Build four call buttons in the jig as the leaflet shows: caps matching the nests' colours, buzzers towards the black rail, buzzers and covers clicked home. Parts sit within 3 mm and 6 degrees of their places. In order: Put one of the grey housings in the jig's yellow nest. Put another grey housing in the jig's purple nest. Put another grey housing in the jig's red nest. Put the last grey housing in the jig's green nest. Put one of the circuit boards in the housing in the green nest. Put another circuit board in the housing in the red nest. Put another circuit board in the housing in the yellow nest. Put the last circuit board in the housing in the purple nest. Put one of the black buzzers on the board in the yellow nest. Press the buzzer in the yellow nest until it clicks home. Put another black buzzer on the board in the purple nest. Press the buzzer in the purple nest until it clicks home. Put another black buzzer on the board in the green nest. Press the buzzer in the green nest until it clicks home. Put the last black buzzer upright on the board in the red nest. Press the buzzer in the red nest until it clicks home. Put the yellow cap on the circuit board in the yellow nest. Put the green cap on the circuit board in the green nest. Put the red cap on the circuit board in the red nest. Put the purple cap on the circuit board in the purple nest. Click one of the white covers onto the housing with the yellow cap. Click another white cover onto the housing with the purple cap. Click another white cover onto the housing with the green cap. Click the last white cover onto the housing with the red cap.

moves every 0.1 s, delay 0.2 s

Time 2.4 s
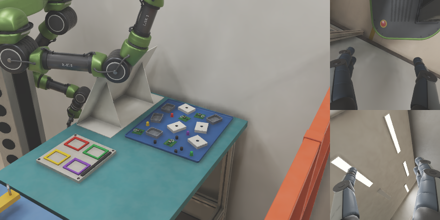C530 R481491550444417506418556510126t500425646i512574647m488574647e458623553 L384773672512599497403512521126t500575645i512426647m488426647e315684686

R595517490504500541500
R593527490505500541500
R590535490505500542500
R586544491504500542500
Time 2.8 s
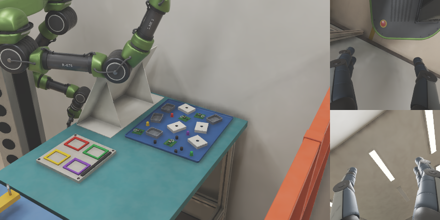C530 R515494546486401502402514512126t500425646i512574647m488574647e458623553 L384773672512599497403512521126t500575645i512426647m488426647e315684686

R581551491504500542500
R574559487504500541500
R567566480505502541500
R558572471505503540500
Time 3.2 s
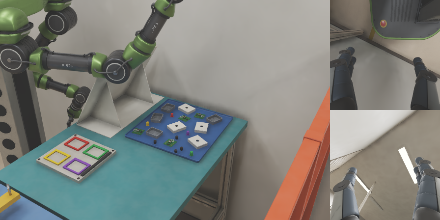C530 R545508543532405496406467511126t500425646i512574647m488574647e458624553 L384773672512599497403512521126t500575645i512426647m488426647e315684686

R548576462505505539500
R537579454506506538500
R527581447506507537500
R516581443507507537500
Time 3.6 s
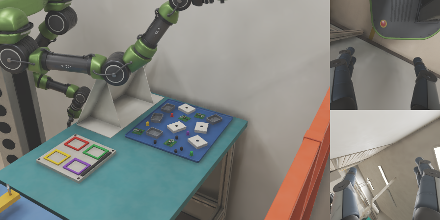C530 R565533533570429489430429511126t500425646i512574647m488574647e458624550 L384773672512599497403512521126t500575645i512426647m488426647e315684686

R506582440508508536500
R496581442508508536500
R488580445509508535500
R482575452509507533500
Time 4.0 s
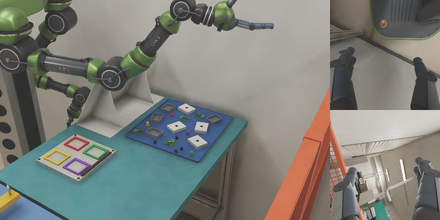C530 R571565511592469476470405508126t500425646i512574647m488574647e455626540 L384773672512599497403512521126t500575645i512426647m488426647e315684686

R478568462509506531500
R477557474508504527500
R478545485507503523500
R482533494506502518500
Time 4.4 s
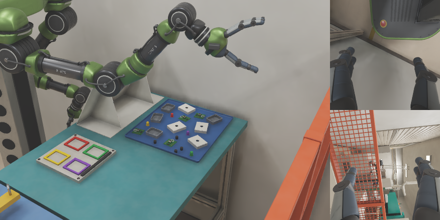C530 R565589497595506469506400498126t500425646i512574647m488574647e453628534 L384773672512599497403512521126t500575645i512426647m488426647e315684686

R486523498505501514500
R490513500503501509500
R494506501
hold
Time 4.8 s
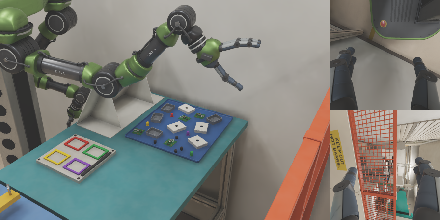C530 R560599495592523468522403492126t500425646i512574647m488574647e453628532 L384773672512599497403512521126t500575645i512426647m488426647e315684686

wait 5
R498498501
hold
hold
hold
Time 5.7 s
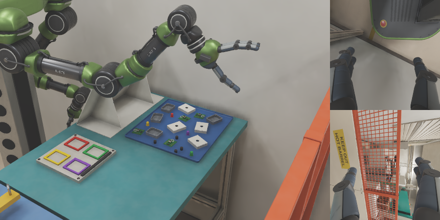C530 R559600495591526468525403492126t500425646i512574647m488574647e453627532 L384773672512599497403512521126t500575645i512426647m488426647e315684686

hold
R499497501 L499498500
R499493501e500494500 L499494500e501495502
R498488501e500489500 L499489500e501490502
R498484501e500484500 L500485500e501485501
R498480500e500481499 L500481500e501481500
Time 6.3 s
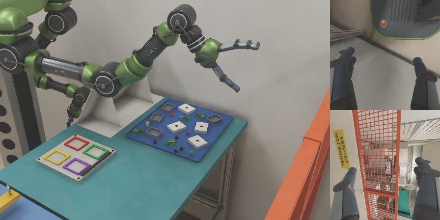C530 R559599495591526468524403492126t500425646i512574647m488574647e453627532 L384772672512599497403512521126t500575645i512426647m488426647e315683686

R499476500e500476499 L500477500e501478500
R499471500e500472499 L499472501e500475500
R499468501e501468500 L499468501e499473500
R499468501e500469500 L499469501e499473500
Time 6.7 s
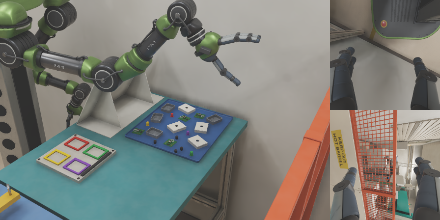C530 R559592495591526468524403492126t500425646i512574647m488574647e453618532 L384765672512599497403512521126t500575645i512426647m488426647e315675686

R498470501e500471500 L499471500e500474500
R498473501e500473500 L499474500e501475500
R499473501e500474500 L499474500e501475500
R499473501e500473500 L499474501e501475500
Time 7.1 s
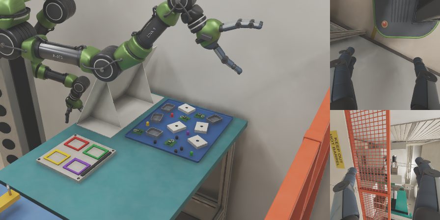C530 R559582495591526468525403492126t500425646i512574647m488574647e453609532 L384755672512599497403512521126t500575645i512426647m488426647e315666686

R499473501e500474500 L499475501e501475500
R498474500e500474500 L499475501e501475500
R498473500e500473499 L500474500e501475500
R498473500e500473499 L500474500e501475500
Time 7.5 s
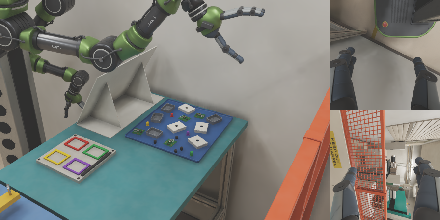C530 R559575495591526468525403492126t500425646i512574647m488574647e453602532 L384748672512599497403512521126t500575645i512426647m488426647e315660686

R499473501e500473500 L500474500e501475500
R499474501e500474500 L499475500e501475500
R499474501e500474500 L499475501e501475500
R499473501e500474500 L499475501e501475500
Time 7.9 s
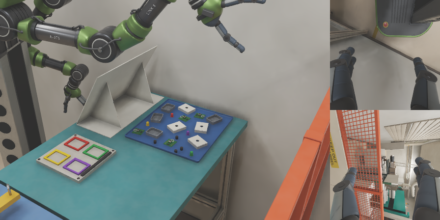C530 R559566495591526468525403492126t500425646i512574647m488574647e453594532 L384739672512599497403512521126t500575645i512426647m488426647e315651686

R498473501e500474500 L499474501e501475500
R498473501e500473500 L499474500e501475500
R498473501e500474500 L499474500e501475500
R499473501e500473500 L499474500e501475500
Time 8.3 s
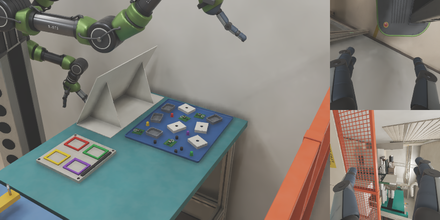C530 R559558495591526468524403492126t500425646i512574647m488574647e453585532 L384731672512599497403512521126t500575645i512426647m488426647e315643686

R499473501e500473500 L499474501e501475500
R499473501e500474500 L499474501e501475500
R498474500e500474500 L499475501e501475500
R498474500e500474499 L499475500e501475500
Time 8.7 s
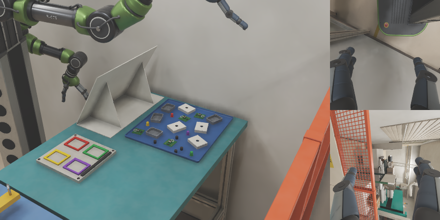C530 R559549495591526468525403492126t500425646i512574647m488574647e453577532 L384722672512599497403512521126t500575645i512426647m488426647e315634686

R498473500e500473499 L500474500e501475500
R498473501e500473500 L500474500e501475500
R499472501e500473500 L500473501e501474500
R499472501e500473500 L499473501e501474500
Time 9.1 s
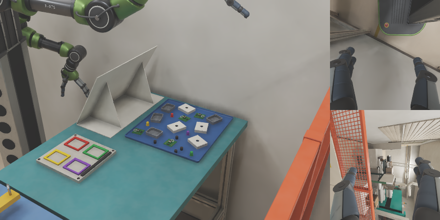C530 R559541495591526468525403492126t500425646i512574647m488574647e453568532 L384714672512599497403512521126t500575645i512426647m488426647e315626686

R499472501e500472500 L499473501e501474500
R498473501e500473500 L499474500e501474500
R498472501e500473500 L499473500e501474500
R498472501e500473500 L499473500e501474500
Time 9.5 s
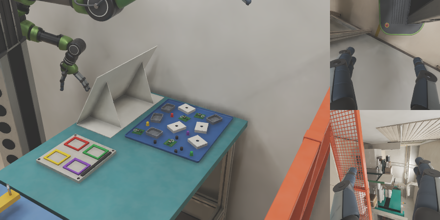C530 R559532495591526468524403492126t500425646i512574647m488574647e453559532 L384705672512599498403512521126t500575645i512426647m488426647e315617686

R498473501e500473500 L499474501e501474500
R499472501e500472500 L499473501e501474500
R499473501e500473500 L499473501e501474500
R499473501e500473500 L499474500e501474500
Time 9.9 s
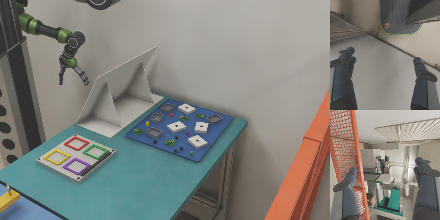C530 R559523495591526468524403492126t500425646i512574647m488574647e453551532 L384696672512599497403512521126t500575645i512426647m488426647e315608686

R498475501e500475500 L499476500e502475500
R498478501e499478500 L499480500e503476500
R498483501e499483500 L499484501e503481499
R498488500 L499489501e502487499
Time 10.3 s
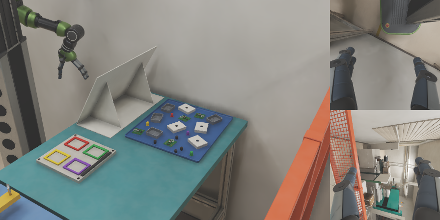C530 R559515495591526468524403492126t500425646i512574647m488574647e453542532 L384688672512599497403512521126t500575645i512426647m488426647e315599686

L500493501
hold
hold
L499499500
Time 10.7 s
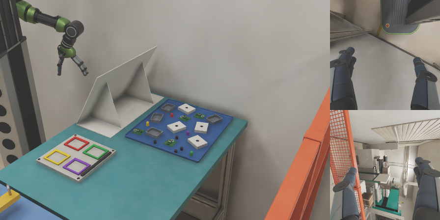C530 R559510495591526468525403492126t500425646i512574647m488574647e453538532 L384683672512599497403512521126t500575645i512426647m488426647e315594686

hold
hold
hold
R497492503t500507500i500494500m500494500
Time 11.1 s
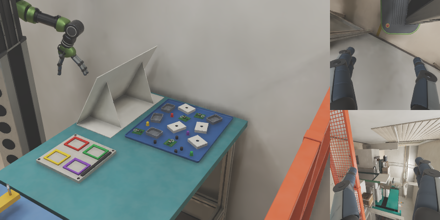C530 R559510495591526468525403492126t500425646i512574647m488574647e453538532 L384683672512599497403512521126t500575645i512426647m488426647e315594686

R494490505t500512500i500488500m500488500
R487503512t500511500i500489500m500489500
R480525518t500511499i500489499m500489499
R476550523t500511500i500489500m500489500
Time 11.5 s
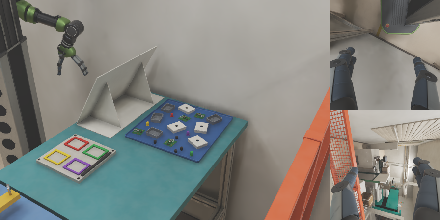C530 R559509496591526468524403492119t500431646i512568647m488568647e453537532 L384683672512599497403512521126t500575645i512426647m488426647e315594686

R474564525t500511500i500489500m500489500
R474572526t500512500i500488500m500488500
R474574526t500511500i500489500m500489500
R474575526t500511500i500489500m500489500
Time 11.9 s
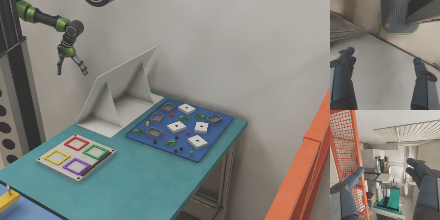C530 R552521502591526468524403492092t500445646i512554647m488554647e451554536 L384683672512599497403512521126t500575645i512426647m488426647e315594686

R474575526t500512500i500488500m500488500
R473575527t500504500i500497500m500497500
R473575526t500514498i500489499m500489499
R474574526501498502500t500503500i500498500m500498500
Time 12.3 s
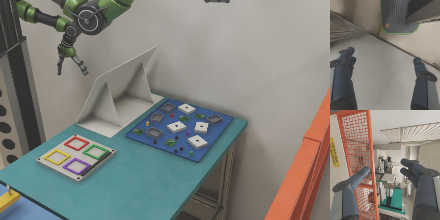C530 R544546511591526468524403492065t500459646i512541647m488541647e441578543 L384683672512599497403512521126t500575645i512426647m488426647e315594686

R474574525502495504500t500514497i500488498m500488498
R474572524502493507500t500497500i500501500m500501500
R474572524502490509500i500501500m500501500
R474570523503488512500
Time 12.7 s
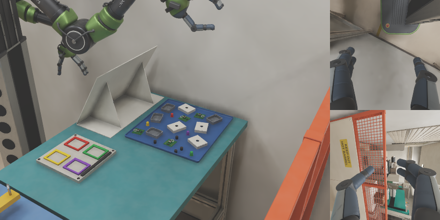C530 R536571519591527470526404491049t500468645i512534646m488534646e426595549 L384683672512599497403512521126t500575645i512426647m488426647e315594686

R474568523503486513500t500497501
R474566522503485515500
R474565522502483517500
R474564522501482519500
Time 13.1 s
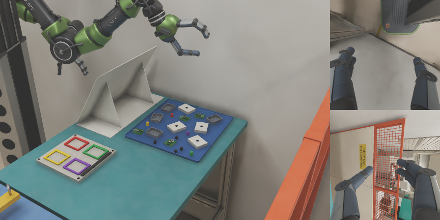C530 R528595527590539482538408493053t500464645i512534646m488534646e414605552 L384683672512599497403512521126t500575645i512426647m488426647e315594686

R475563521500480519500
R474562521499480520500
R475561521498479521500
R475560521497479522500
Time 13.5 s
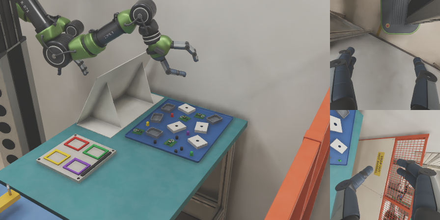C530 R520617535583556500556417501053t500464646i512534646m488534646e408609553 L384683672512599497403512521126t500575645i512426647m488426647e315594686

R475560521495478522500
R475559521494477522500
R475558521492477521500
R475557520490477521500
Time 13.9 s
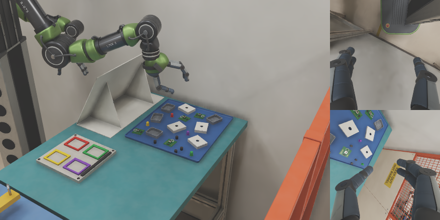C530 R511638542565574516572433518053t500464646i512534646m488534646e407609554 L384683672512599497403512521126t500575645i512426647m488426647e315594686

R475557520489477521500
R475557520487477520500
R475556520486476519500
R476554520485477518500
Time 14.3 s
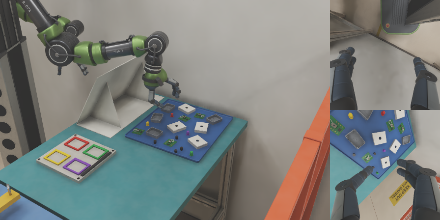C530 R503658549539589522578455544053t500464646i512534646m488534646e410608557 L384683672512599497403512521126t500575645i512426647m488426647e315594686

R478550518485479516500
R481545516486481513500
R483541513488484510500
R486534511490487507500
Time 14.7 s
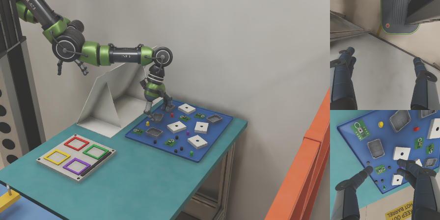C530 R495677556514598514570480569053t500464646i512534646m488534646e414606562 L384683672512599497403512521126t500575645i512426647m488426647e315594686

R489529508492490505500
R493521505494493503500
R495516503497496502500
hold
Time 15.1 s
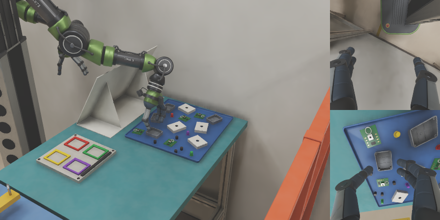C530 R490689559502600503558496581053t500464646i512534646m488534646e418603567 L384683672512599497403512521126t500575645i512426647m488426647e315594686

hold
hold
hold
hold
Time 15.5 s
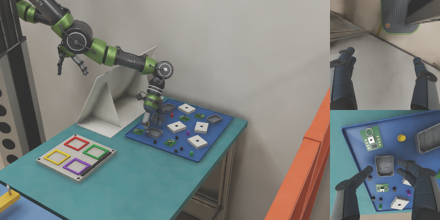C530 R489694560500600501556500583053t500464646i512534646m488534646e421601568 L384683672512599497403512521126t500575645i512426647m488426647e315594686

R499500500
hold
hold
hold
hold
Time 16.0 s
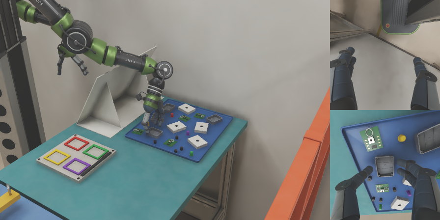C530 R489694560500600501556499583053t500464646i512534646m488534646e421601568 L384683672512599497403512521126t500575645i512426647m488426647e315594686

hold
hold
R499500499
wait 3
R502499499499501500500
R504500498499502500500
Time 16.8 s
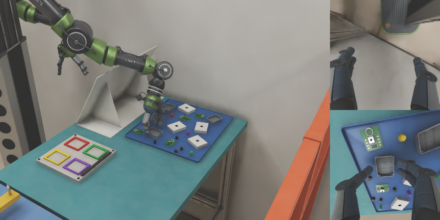C530 R489694560500600501556499583053t500464646i512534646m488534646e421601568 L384683672512599497403512521126t500575645i512426647m488426647e315594686

R504504498
R502509498500502500500
R500511499
R499509500
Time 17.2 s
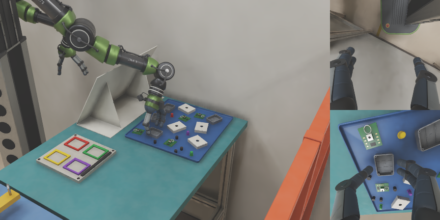C530 R490695560500600500557500582053t500464646i512534646m488534646e424599568 L384683672512599497403512521126t500575645i512426647m488426647e315594686

hold
R498502500
hold
hold
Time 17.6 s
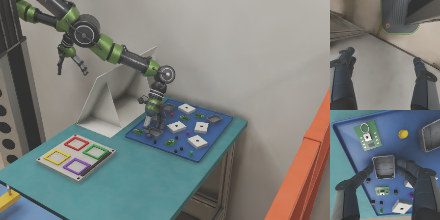C530 R491698560500600500558500582053t500464646i512534646m488534646e428595568 L384683672512599497403512521126t500575645i512426647m488426647e315594686

Rt500504500i500496500m500496500
Rt500505500i500495500m500495500
Rt500505500
Rt500501500i500499500m500499500
Rt500505499i500497500m500497500
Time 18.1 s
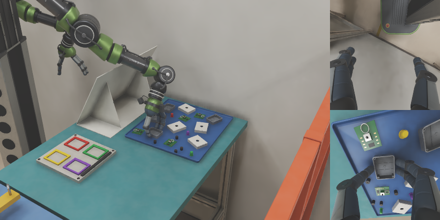C530 R490698559500600500558500582047t500468646i512531646m488531646e428595568 L384683672512599497403512521126t500575645i512426647m488426647e315594686

Rt500508498i500495499m500495499
Rt500509498i500493499m500493499
hold
Rt500508499i500492499m500492499
R499497500i500493499
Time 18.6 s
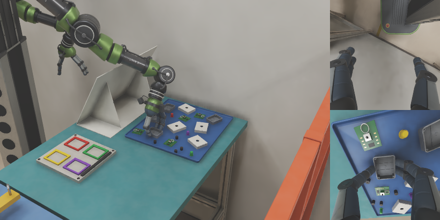C530 R490698559500600500558500582042t500470645i512530646m488530646e428595568 L384683672512599497403512521126t500575645i512426647m488426647e315594686

R499495499
R499489498500504500500
R500485496500509500500
R500483491500521500500
R500484485500532500500
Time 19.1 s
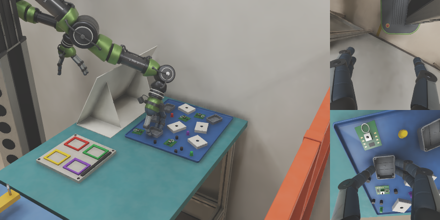C530 R491697559500600500558500581042t500470645i512529646m488529647e427596568 L384683672512599497403512521126t500575645i512426647m488426647e315594686

R499486480500543500500
R498489478500550500500
R495491477500554500500
R492492477501555500500
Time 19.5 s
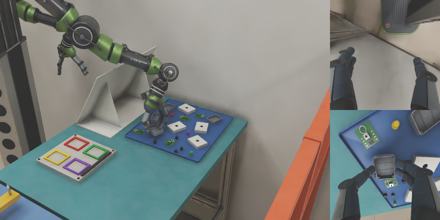C530 R491692555500600500580500560042t500470645i512529646m488529647e429595564 L384683672512599497403512521126t500575645i512426647m488426647e315594686

R489492477501555500500
R487493478501555500500
R485494479500555500500
R482495480500554500500
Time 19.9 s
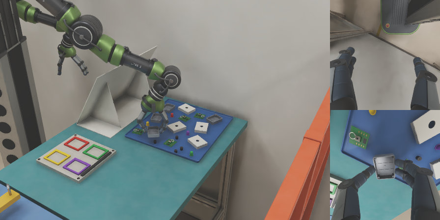C530 R489689548501600500600499502042t500470645i512529646m488529647e430593556 L384683672512599497403512521126t500575645i512426647m488426647e315594686

R478496481500554500500
R476496481501553500500
R472496482501553500500
R469497483501552500500
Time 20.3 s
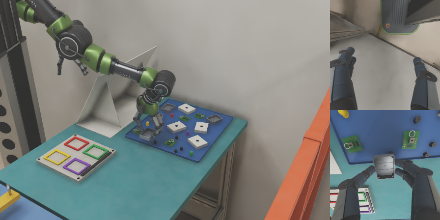C530 R484687541501600499582499443042t500470645i512529646m488529647e419601550 L384683672512599497403512521126t500575645i512426647m488426647e315594686

R465497484500552500500
R462498484500551500500
R458498485500549500500
R454498485501547500500
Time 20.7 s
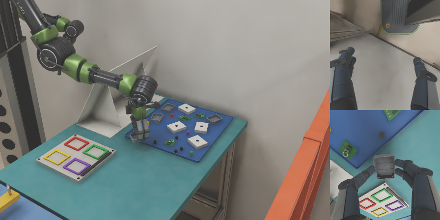C530 R475687535500600500535500406042t500470645i512529646m488529647e402611549 L384683672512599497403512521126t500575645i512426647m488426647e315594686

R449498485500544500500
R444499485500541500500
R437500485500535500500
R431501485500528500500
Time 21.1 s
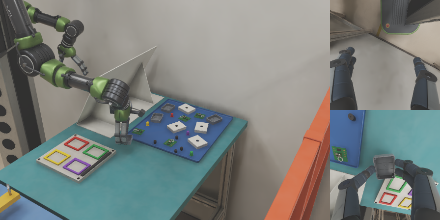C530 R460686530500600500481500402042t500470645i512529646m488529647e382618554 L384683672512599497403512521126t500575645i512426647m488426647e315594686

R425502485500518500500
R422503485
R424504486
R429505486499500501500
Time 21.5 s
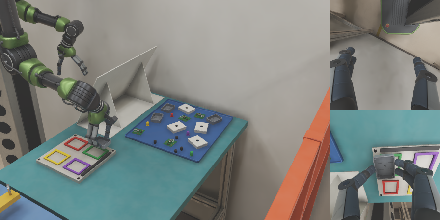C530 R438686525501600501448501415042t500470645i512529646m488529647e363620565 L384683672512599497403512521126t500575645i512426647m488426647e315594686

R437507487
R445508488
R456510490
R465510491
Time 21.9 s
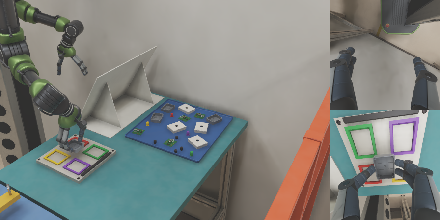C530 R414687521501600500445501416042t500470645i512529646m488529647e356619576 L384683672512599497403512521126t500575645i512426647m488426647e315594686

R476510493
R485509495
R493507497
hold
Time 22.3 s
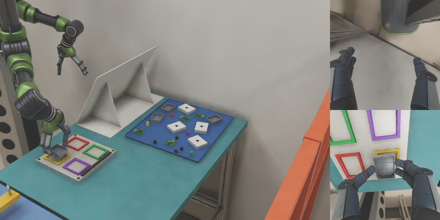C530 R401691518501600500445501416042t500470645i512529646m488529647e358618580 L384683672512599497403512521126t500575645i512426647m488426647e315594686

hold
R500500500
hold
hold
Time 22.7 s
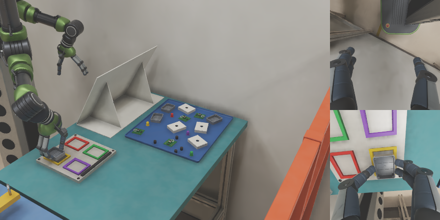C530 R400692517500600500446500416042t500470645i512529646m488529647e358618580 L384683672512599497403512521126t500575645i512426647m488426647e315594686

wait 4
R501500500
hold
hold
hold
R502501501499500500500
R503503501498499500500
R503504501
R502504501
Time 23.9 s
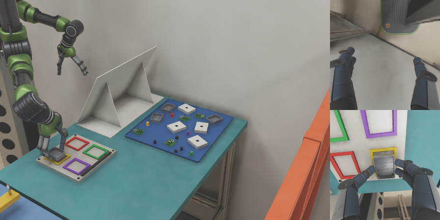C530 R400693517500600500446500416042t500470645i512529646m488529647e358618580 L384683672512599497403512521126t500575645i512426647m488426647e315594686

R501505500
R501505500
R500504500
hold
